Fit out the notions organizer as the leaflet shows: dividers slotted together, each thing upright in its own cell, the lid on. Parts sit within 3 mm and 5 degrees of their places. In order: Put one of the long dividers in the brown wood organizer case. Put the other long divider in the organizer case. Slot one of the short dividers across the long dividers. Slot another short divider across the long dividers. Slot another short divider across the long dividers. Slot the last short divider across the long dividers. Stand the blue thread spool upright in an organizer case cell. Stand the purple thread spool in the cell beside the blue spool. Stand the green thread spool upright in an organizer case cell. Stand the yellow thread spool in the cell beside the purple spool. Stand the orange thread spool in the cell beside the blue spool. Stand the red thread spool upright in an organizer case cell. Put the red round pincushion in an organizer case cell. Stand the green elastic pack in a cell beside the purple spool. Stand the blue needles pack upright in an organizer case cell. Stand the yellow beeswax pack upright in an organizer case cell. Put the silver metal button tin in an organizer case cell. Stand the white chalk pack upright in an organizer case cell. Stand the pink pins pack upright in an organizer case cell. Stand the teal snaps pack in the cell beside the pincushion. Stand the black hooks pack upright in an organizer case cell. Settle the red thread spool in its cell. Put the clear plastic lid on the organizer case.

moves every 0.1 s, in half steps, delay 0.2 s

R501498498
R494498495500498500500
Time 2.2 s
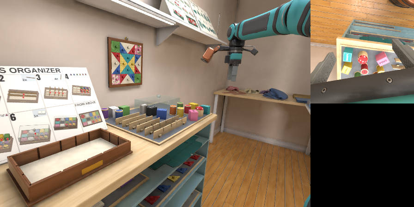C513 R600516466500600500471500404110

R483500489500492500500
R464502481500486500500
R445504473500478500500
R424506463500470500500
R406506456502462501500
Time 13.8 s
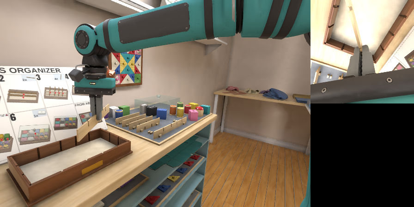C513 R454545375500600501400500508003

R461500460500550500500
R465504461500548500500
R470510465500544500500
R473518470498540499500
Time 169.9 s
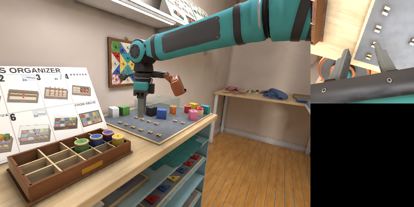C513 R491549409500600499512501599046

R561494618503514500500
R559494617503512500500
R558494618501512498500
R559494617501514498500
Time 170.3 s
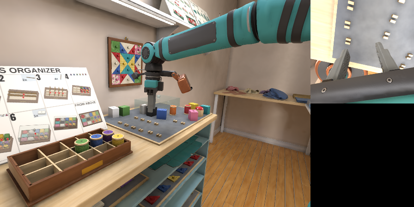C513 R500549427500600499519501598051

R559494617501514498500
R559492617501514498503
R561492615502514501500
R561494615502514501497
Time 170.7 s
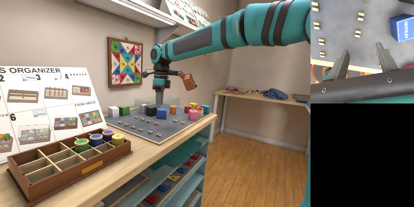C513 R510548446500600499526500597054

R562496616502514501500
R562494616501514498500
R561498615501514498500
R559500611501512498500
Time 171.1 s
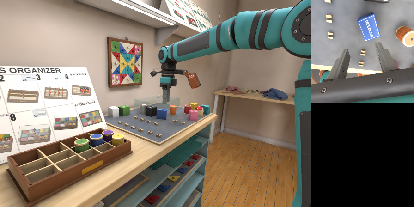C513 R518547462499600499532501595051

R552512595501510498500
R541524576501508498500
R527536546
R514538524
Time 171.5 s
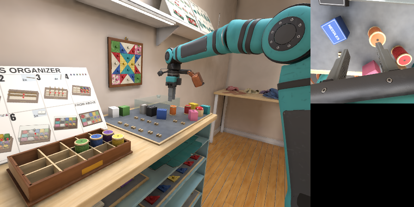C513 R527548478500600499538501593051

R506528508502502501500
hold
hold
hold
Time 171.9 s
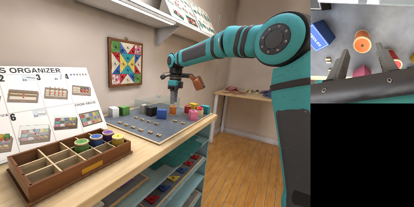C513 R529554483500600500540500592051

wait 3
R501496496
hold
hold
R500502497
R500510497
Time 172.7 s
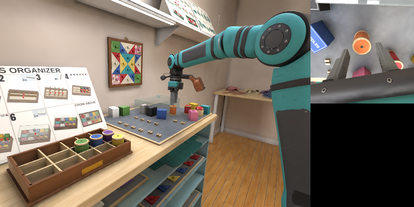C513 R529554482500600500540500592051

R498522496
R498532496
R500532497
R500526497
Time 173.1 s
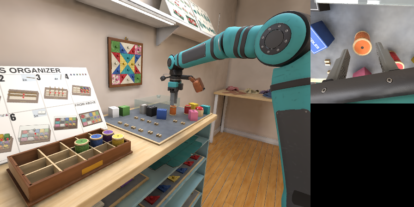C513 R529556482500600500540500592051

R501516498
hold
hold
hold
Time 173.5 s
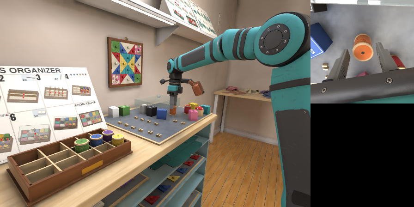C513 R528561482500600500540500592051

hold
R501498496500500500482
hold
hold
hold
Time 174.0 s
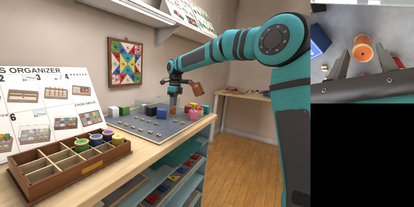C513 R529561482500600500540500592038

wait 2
R501484498
R501468498
R501444498
R499428494
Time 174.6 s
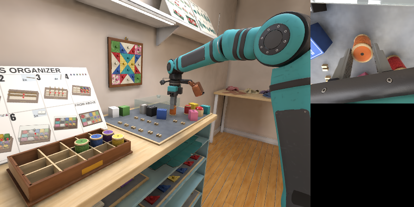C513 R528559482500600500540500592038

R490416474500498500500
R478416451500494500500
R461434421500490500500
R451458400500488500500
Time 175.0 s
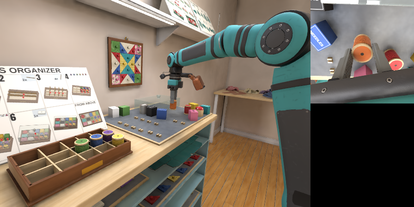C513 R527549480500600500539500592038

R442482388500488500500
R439492379500486500500
R437496378500486500500
R439496377500486500500
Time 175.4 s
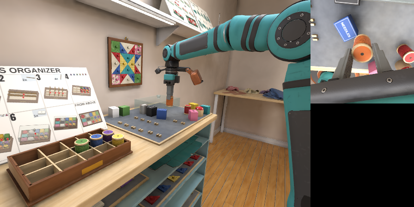C513 R519544465500600500533500594038

R439498377499486502500
R440498375499486502500
R440498375499484502500
R439498377499484502500
